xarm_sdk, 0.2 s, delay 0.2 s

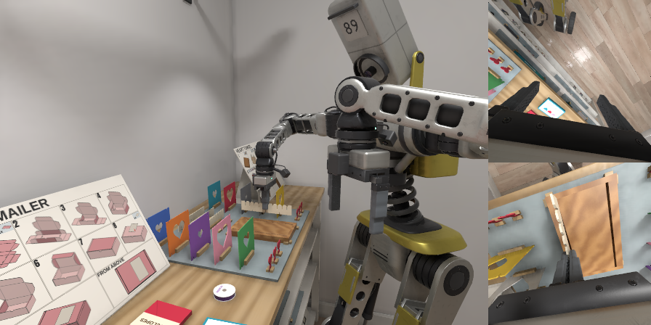R 289 -315 90, -1 0 -100, 63 78 0, 3. L 319 240 252, 0 0 -100, 0 100 0, 110. Base. Camera 642 678 441, -26 -95 -17, -96 27 -2
right.set_servo_cartesian([288.6, -315.3, 90.0, -179.7, -0.4, 140.8])
right.set_gripper_position(21)
left.set_servo_cartesian([319.4, 240.0, 252.2, -180.0, 0.1, -180.0])
left.set_gripper_position(850)
base.move(0.0, 0.0, 0.0)

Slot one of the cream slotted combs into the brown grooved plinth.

right.set_servo_cartesian([283.1, -311.8, 67.2, -179.7, -1.0, 143.9])
right.set_gripper_position(0)
left.set_servo_cartesian([319.7, 240.0, 252.0, -180.0, 0.1, -180.0])
base.move(0.1, 0.0, 0.0)
